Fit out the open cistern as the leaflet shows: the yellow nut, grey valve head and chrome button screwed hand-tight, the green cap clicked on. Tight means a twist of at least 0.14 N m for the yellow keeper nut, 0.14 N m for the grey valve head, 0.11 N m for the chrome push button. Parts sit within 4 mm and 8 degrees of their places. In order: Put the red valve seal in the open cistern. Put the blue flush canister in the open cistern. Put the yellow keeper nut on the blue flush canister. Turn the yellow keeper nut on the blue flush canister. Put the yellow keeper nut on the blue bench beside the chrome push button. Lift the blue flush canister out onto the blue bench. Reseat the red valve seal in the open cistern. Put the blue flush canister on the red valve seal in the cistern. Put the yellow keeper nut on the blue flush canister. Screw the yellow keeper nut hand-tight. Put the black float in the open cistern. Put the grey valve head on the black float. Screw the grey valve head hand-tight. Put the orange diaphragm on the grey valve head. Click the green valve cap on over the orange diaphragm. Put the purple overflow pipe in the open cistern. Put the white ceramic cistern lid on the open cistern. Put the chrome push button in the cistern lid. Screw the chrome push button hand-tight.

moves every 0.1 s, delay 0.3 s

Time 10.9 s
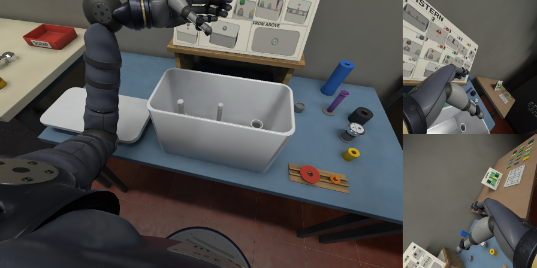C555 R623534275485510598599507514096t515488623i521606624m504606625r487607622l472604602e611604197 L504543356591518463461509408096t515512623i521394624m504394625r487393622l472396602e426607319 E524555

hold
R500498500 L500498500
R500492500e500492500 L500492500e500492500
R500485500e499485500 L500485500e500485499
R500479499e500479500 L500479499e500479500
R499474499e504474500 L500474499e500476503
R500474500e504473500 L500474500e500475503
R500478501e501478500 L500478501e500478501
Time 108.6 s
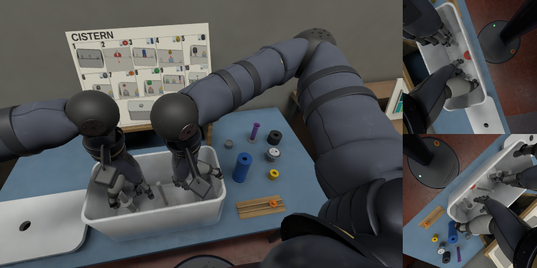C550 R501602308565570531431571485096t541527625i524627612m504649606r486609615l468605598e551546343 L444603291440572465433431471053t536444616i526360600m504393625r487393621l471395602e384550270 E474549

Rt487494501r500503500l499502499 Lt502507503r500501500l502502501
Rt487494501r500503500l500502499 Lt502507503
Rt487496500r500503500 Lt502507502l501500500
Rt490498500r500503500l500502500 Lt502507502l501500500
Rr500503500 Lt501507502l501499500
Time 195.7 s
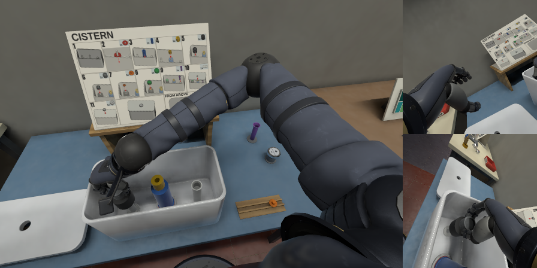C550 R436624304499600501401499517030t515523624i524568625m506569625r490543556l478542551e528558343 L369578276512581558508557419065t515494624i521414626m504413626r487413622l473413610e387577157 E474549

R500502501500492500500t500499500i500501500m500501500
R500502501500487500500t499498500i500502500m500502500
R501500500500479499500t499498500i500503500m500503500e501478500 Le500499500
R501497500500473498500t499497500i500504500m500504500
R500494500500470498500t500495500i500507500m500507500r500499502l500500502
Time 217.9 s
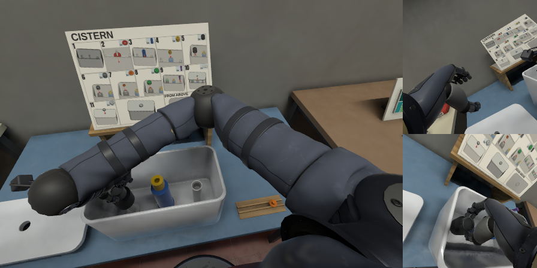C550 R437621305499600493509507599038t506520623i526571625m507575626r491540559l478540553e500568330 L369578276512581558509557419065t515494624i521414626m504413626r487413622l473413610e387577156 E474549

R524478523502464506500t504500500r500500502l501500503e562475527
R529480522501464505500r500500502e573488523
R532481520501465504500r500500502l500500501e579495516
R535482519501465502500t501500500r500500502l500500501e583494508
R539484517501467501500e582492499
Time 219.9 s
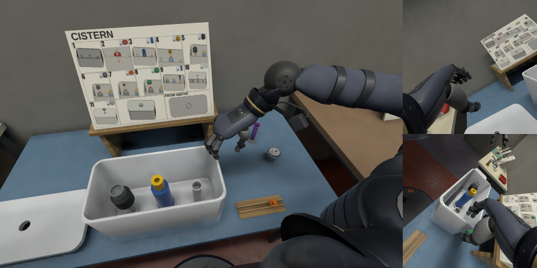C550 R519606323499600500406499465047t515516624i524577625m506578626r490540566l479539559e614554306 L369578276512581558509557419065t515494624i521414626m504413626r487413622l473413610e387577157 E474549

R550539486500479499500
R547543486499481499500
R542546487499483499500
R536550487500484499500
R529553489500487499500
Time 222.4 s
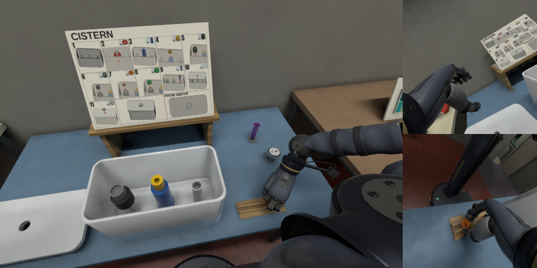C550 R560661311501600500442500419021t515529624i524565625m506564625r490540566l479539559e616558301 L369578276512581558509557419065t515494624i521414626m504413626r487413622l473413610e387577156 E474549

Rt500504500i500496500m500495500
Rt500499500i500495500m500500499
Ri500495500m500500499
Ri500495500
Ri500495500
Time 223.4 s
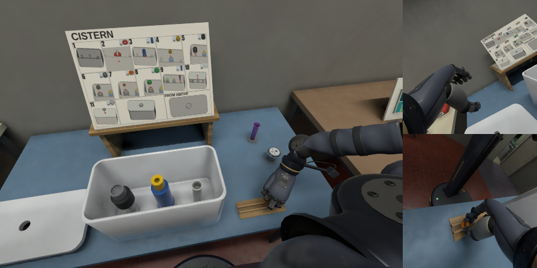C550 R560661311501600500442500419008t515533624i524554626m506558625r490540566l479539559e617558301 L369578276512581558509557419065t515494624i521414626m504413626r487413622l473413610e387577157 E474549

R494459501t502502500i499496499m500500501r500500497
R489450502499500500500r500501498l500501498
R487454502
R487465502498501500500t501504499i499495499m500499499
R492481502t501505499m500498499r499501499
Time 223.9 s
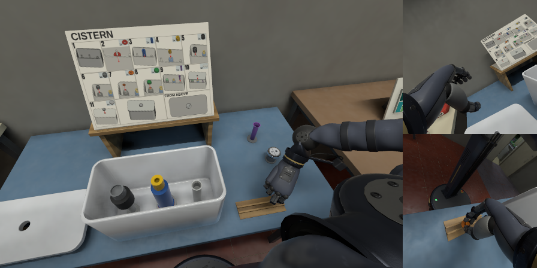C550 R558645311501600500442500419006t515534624i524554625m506557625r490540561l479540555e620554295 L369578276512581558509557419065t515494624i521414626m504413626r487413622l473413610e387577157 E474549

R496494501t501506498
Rt502505499r500501498l500500499
R500500500r500500499
R499498500
R491487501l500500501
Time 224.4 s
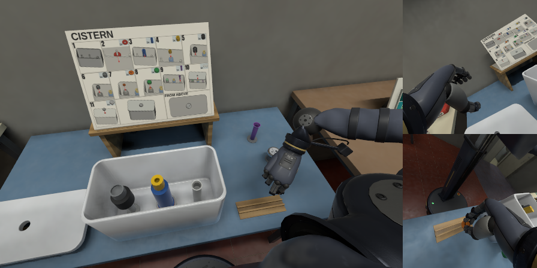C550 R554636312501600498441499419005t514535624i524554626m506556624r490542560l479541554e621553293 L369578276512581558509557419065t515494624i521414626m504413626r487413622l473413610e387577156 E474549

R481474502
R470463503500501499500
R462458503500502498500
R455458503499503498500
R451460502499504498500t502506499i499495498l501500500
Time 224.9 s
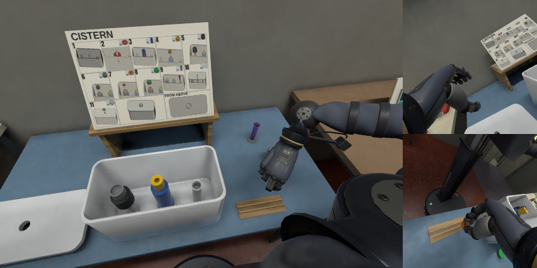C550 R547626313501600498441499419005t515535624i524553626m506556624r490541559l478541554e620553295 L369578276512581558508557419065t515494624i521414626m504413626r487413622l473413610e386577157 E474549

R448465501499505497500t502507498i499494498m500498499l501500499
R446469499499506497500m500497499r500501499e466501546
R443475499499508497500e459497546
R441480498500510497500i498494498r500501499l500501499e453494544
R439487496501512497500
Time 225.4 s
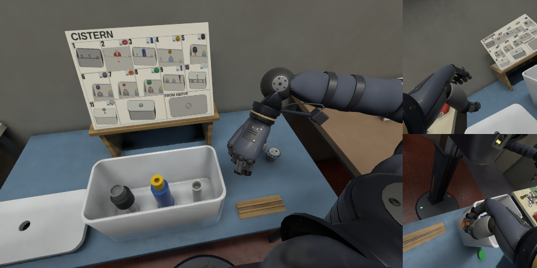C550 R521605313506600497435501424004t515535624i524553626m507555624r490542559l479541553e606556316 L369578276511581558509557419065t515494624i521414626m504413626r487413622l473413610e387577156 E474549

R438492496501513498500
R437499495501514500500
R437504494502516500500e447496525
R438508493502517501500e446493519
R439510493502516503500
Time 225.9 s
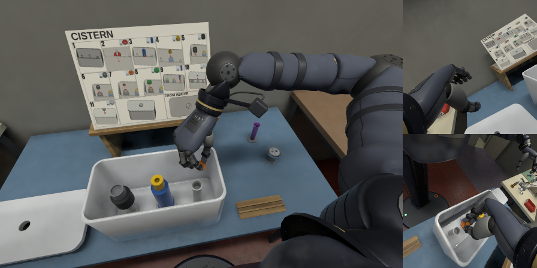C550 R488599311511599496420506440004t515535624i524553626m507555624r490542558l478542553e579554337 L369578276512581558509557419065t515494624i521414626m504413626r487413622l473413610e387577156 E474549

R440513492502516504500
R440515492502517504500
R442519492501516504500t503508498r500500499
R446521493501514505500
R460523495501511505500e466511498 Le500499500
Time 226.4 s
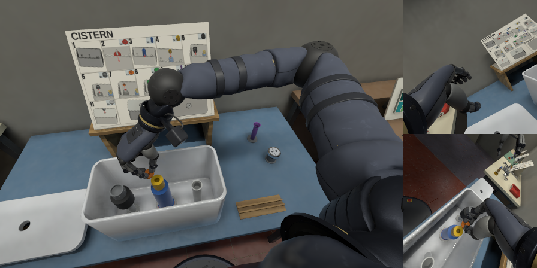C550 R455604307507600496406505466004t515535624i524553626m507555624r490542558l478542553e549552344 L369578276512581558509557419065t515494624i521414626m504413626r487413622l473413610e387577157 E474549

R476523497501507503500
R490515499
hold
R501501501500501501500
hold
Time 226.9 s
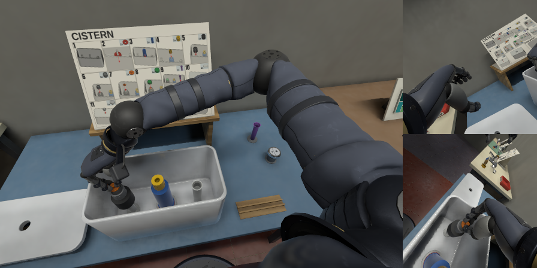C550 R436614304502600496402501482004t515535624i524553626m507555624r490542557l478542552e532557343 L369578276512581558509557419065t515494624i521414626m504413626r487413622l473413610e387577157 E474549

R500500501500500501500
hold
hold
R501505500
R501510500500500499500
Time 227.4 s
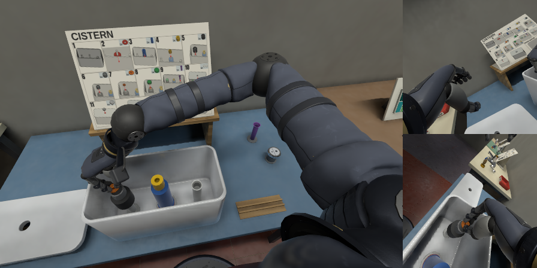C550 R436615304500600496402500482004t515535624i524553626m507555624r490542557l478542552e533558343 L369578276512581558509557419065t515494624i521414626m504413626r487413622l473413610e387577157 E474549

R501512501
R500511500
R501507500
hold
Ri499496498
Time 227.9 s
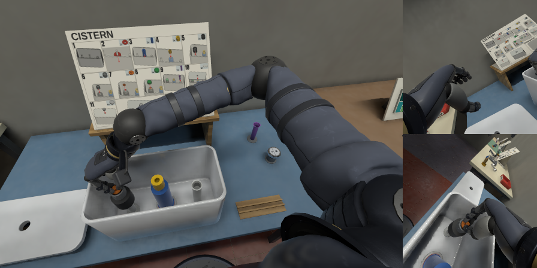C550 R437619305501600496402500483004t516535624i524553626m507555624r490542557l478542552e533560343 L369578276512581558509557419065t515494624i521414626m504413626r487413622l473413610e387577156 E474549

hold
Rt501505499i499497499m499498500
R500500500t500502500i500498500m500499500
Rt500499500i500501500m500501500
R500500499t500497500i500502500m501502500
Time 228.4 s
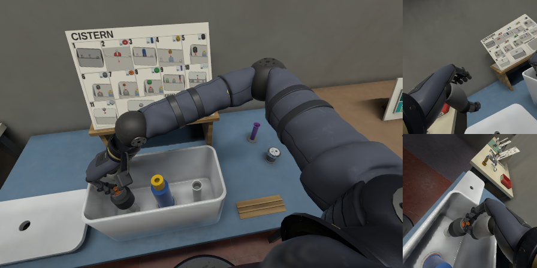C550 R437620305501600496402500483004t516536624i524553626m506555625r490542557l478542552e533561343 L369578276512581558509557419065t515494624i521414626m504413626r487413622l473413610e387577156 E474549

Rt500496500i500504500m500503500
Rt500495500i500504500m500504500
R500499500t501495500i500505500m500504499
R501493500t501494500
R500488500t501497500m500501500
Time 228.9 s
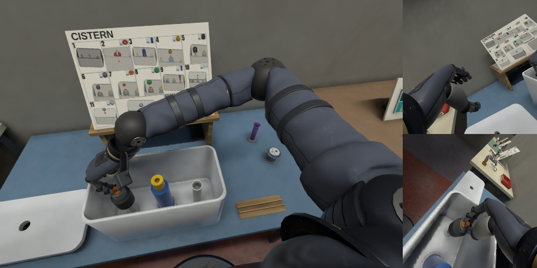C550 R437619305501600496402500482008t515534624i524556625m507558625r490542557l478542552e533561343 L369578276512581558509557419065t515494624i521414626m504413626r487413622l473413610e387577156 E474549

R500491500t500502500i500504500r500499504l500499502
R500496500i500503500m500500501l501498505
Rm500501501
Rt499501500r500500502l500500503
R501499501t499496500i500505500m500505500r500500502l500500502
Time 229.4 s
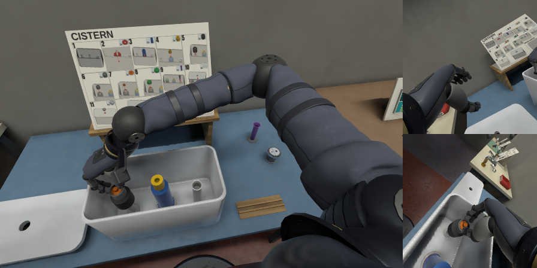C550 R437616304501600496402500482016t516531624i524562625m507561625r490541560l478540555e533559343 L369578276512581558509557419065t515494624i521414626m504413626r487413622l473413610e387577157 E474549

R507490507499500502500t499487500i500513500m500514500r500500502
R515479516499499505500t500479500i500520500m500521500r500500502
R528476528498498509500t500480500i500520500m500520500r500500502l500500501
R538478537498498513500e568499498
R544482541499499515500r500499501
R545485542500500516500r500499501
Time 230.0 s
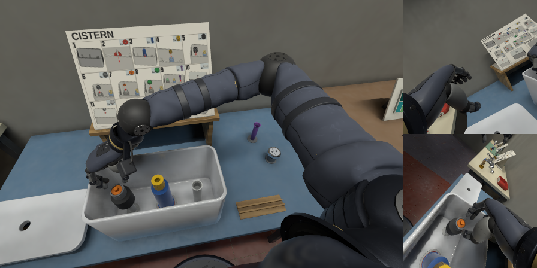C550 R441610309496600495402495481049t515515624i524579626m507579625r490541564l479540559e545558344 L369578276512581558509557419065t515494624i521414626m504413626r487413622l473413610e387577157 E474549

R546491541500502514500
R547495540500504512500e560510473
R548499539499505510500e552507471
R547504538498505507500
R541514533497504504500
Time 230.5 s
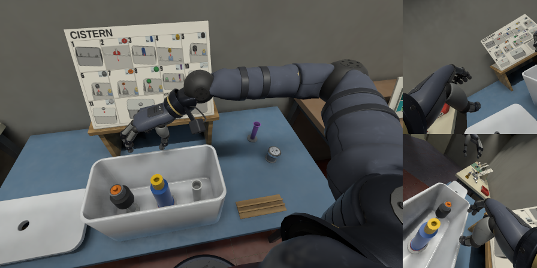C550 R463601331470595495407469482066t515506624i524588626m507587625r490540566l478540559e582561334 L369577276512581558508557419065t515494624i521414626m504413626r487413622l473413610e386576157 E474549

R532524526497503503500
R518535514499501500500
R506542504502500498500
R500542499503500497500
R500539498503500497500e493509503
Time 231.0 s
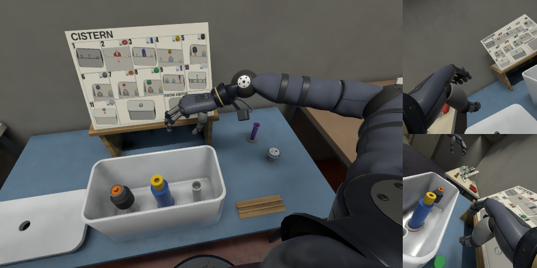C550 R484609348459591494409459491066t515506624i524588626m507587625r490540566l478540559e597568324 L369578276512581558509557419065t515494624i521414626m504413626r487413622l473413610e387577156 E474549

R500535498503499497500
R500532500503499497500
R500531501504500497500
R499530502506500497500
R499529504508500497500
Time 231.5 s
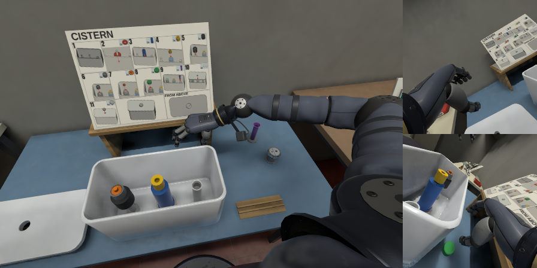C550 R485630348464593498408464488066t515506624i524588626m507587625r490540566l478540559e594574325 L369578276512581558509557419065t515494624i521414626m504413626r487413622l473413610e387577156 E474549

R499529505510499496500
R500528508512498496500
R499527508513496495500e488503507
R498525509514492492500
R496520509515489490500
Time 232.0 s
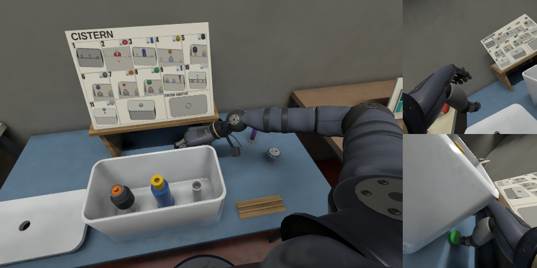C550 R485646351470595510406472483066t515506624i524588626m507587625r490540566l478540559e590579326 L369578276512581558509557419065t515494624i521414626m504413626r487413622l473413610e387577156 E474549

R496513506512488490500
R497505503508489492500
R499501501504493495500
hold
hold
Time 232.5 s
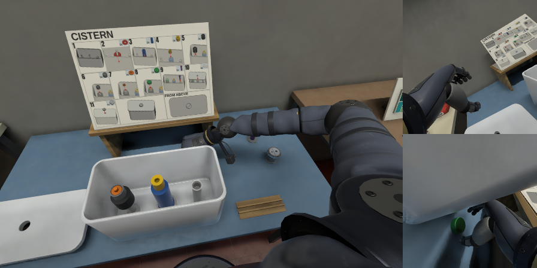C550 R484657355480594528408492462066t515506624i524588626m507587625r490540566l478540559e582579331 L369578276512581558509557419065t515494624i521414626m504413626r487413622l473413610e387577156 E474549

hold
R500507499499500501500
R501515499
R502518499
R501515500
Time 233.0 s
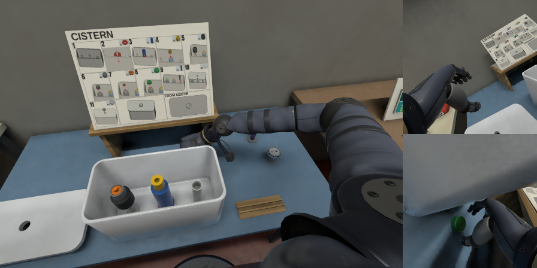C550 R484658355481594529409495458066t515506624i524588626m507587625r490540566l478540559e581579331 L369578276512581558509557419065t515494624i521414626m504413626r487413622l473413610e387577156 E474549

R500509500
R500503500
hold
hold
R500501500t500505500i500497500m500496500
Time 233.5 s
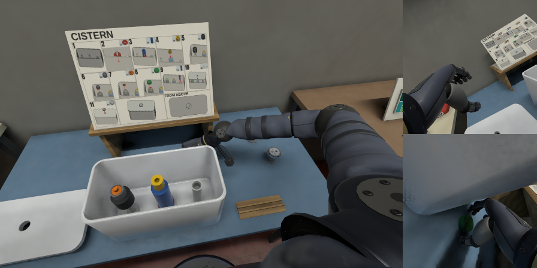C550 R484664355481594529409494458066t515506624i524588626m507587625r490540566l478540559e580583330 L369578276512581558509557419065t515494624i521414626m504413626r487413622l473413610e387577156 E474549

R500503500t500513500i500489500m500488500
Rt500513500i500489500m500488500
Rt501511500i500488500m500488500
Rt501503500i500497500m500498500
Rt502514498i499493499m499494498r500500498l501500498
Rt503526493i499489497m499489496r500500497
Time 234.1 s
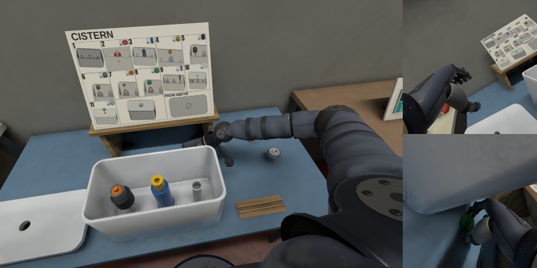C550 R484665355481594529409495458042t514518624i524576626m507575625r490540566l478540559e580584330 L369578276512581558509557419065t515494624i521414626m504413626r487413622l473413610e387577157 E474549

Rt503529492i499486497m499487496l501500497
R500499500t503530491i498483496m500484495r500500497
R500494500r500500497l500500498
R500487500t502522495i499487498m500488497r500500497l500500498
R501481500499503502500t501521495i499488498m500489497r500500497l500500498
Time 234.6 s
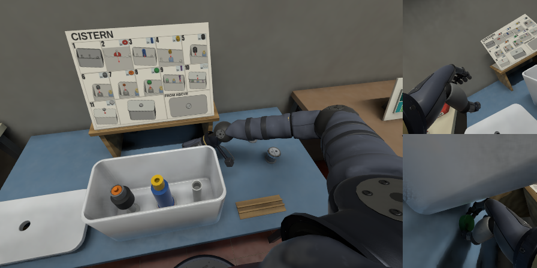C550 R484665355481594529409495458038t515521624i524574625m506573625r490540562l479540556e580583330 L369578276512581558509557419065t515494624i521414626m504413626r487413622l473413610e387577156 E474549

R501478499497506504500l500501498e510488499
R501480498493510508500r500501497l500501498
R501483495488513510500
R502480493486512510500t502523494l500501498
R502475492486508508500t502522495r499501499
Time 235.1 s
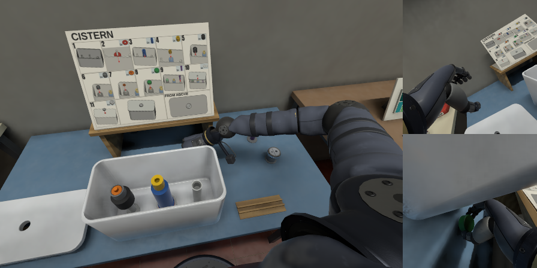C550 R484656354477594526407487466038t514520624i524574626m507573625r491540558l479541553e584579329 L369578276512581558508557419065t515494624i521414626m504413626r487413622l473413610e387577156 E474549

R502473491487504506500
R501472492489502504500r499502499
R501472495490501503500
R500471496491500503500
R500470497494500503500e506488500
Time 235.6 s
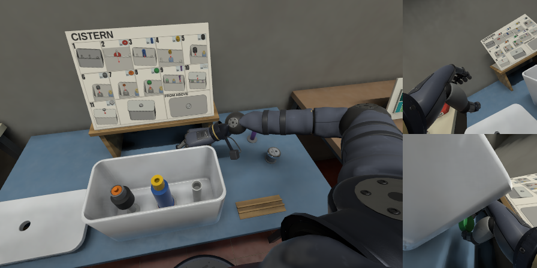C550 R485643349468594507406469485039t514520624i524574626m507573625r490542556l478542551e591578325 L369578276512581558509557419065t515494624i521414626m504413626r487413622l473413610e387577156 E474549

R500469498496500503500
R500468500497500503500
R500466501497500503500
R500463502497501503500
R500461502497501503500
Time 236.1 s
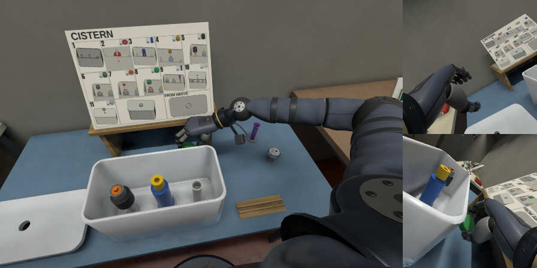C550 R485626348462593497408462489039t514520624i524574626m507573625r490543556l478542551e595572324 L369578276512581558509557419065t515494624i521414626m504413626r487413622l473413610e387577157 E474549

R500464501498500502500
R500470501498500501500
R499483500e501492501
R499494500
hold
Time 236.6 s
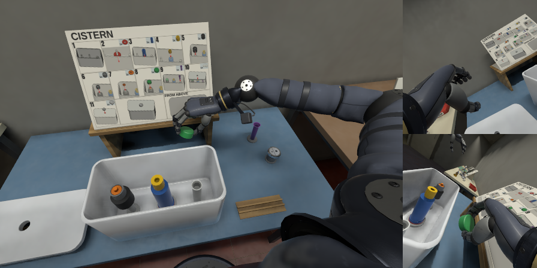C550 R485607348459591493410458492039t514520624i524574626m507573625r490543556l478542551e597567324 L369578276512581558509557419065t515494624i521414626m504413626r487413622l473413610e387577157 E474549

hold
R489494491502493499500
R477489480504486497500
R464489469508479495500
R456493462511474494500e452497530
